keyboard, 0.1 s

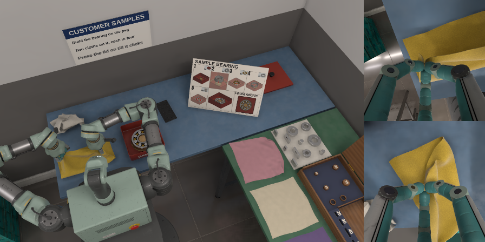R -426 1479 771, -5 99 14, -47 10 -88, 4, tips 0 -9 144, 9 4 144, -9 5 144. L -609 1459 723, -5 99 14, 82 -4 58, 0, tips 0 8 143, 9 -4 144, -6 -1 143. Base. Camera 1560, 0 84 54, 100 -1 0

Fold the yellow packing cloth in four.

R> a3 f5 w4 i1 x2 L> a3 f7 w4 i1 z3
